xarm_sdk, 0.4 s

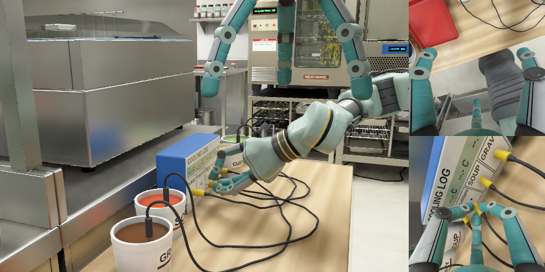R 645 -264 51, 81 -18 -55, -54 12 -83, 12, tips 0 -14 147, 12 7 146, -12 7 146. L 519 44 288, 0 0 -100, 0 -100 0, 142, tips 0 82 147, 71 -41 147, -71 -41 147. Camera 514 453 328, 21 -95 -24, -98 -22 -1
right.set_servo_cartesian([645.1, -263.9, 51.3, -123.6, -0.3, -102.6])
right.set_gripper_position(70)
right.move_thumb(0.0, -13.8, 146.6)
right.move_index(12.0, 6.6, 146.4)
right.move_middle(-12.2, 7.1, 146.2)
left.set_servo_cartesian([518.6, 44.0, 288.2, -179.9, 0.1, 0.0])
left.set_gripper_position(850)
left.move_thumb(0.0, 82.0, 146.6)
left.move_index(71.1, -41.0, 146.5)
left.move_middle(-71.1, -41.0, 146.5)

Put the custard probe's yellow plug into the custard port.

right.set_servo_cartesian([649.6, -264.9, 50.6, -123.1, -0.2, -102.1])
right.set_gripper_position(0)
right.move_index(6.1, 5.2, 143.8)
right.move_middle(-5.2, 6.1, 144.2)
left.set_servo_cartesian([518.5, 43.9, 288.2, -179.9, 0.2, 0.1])
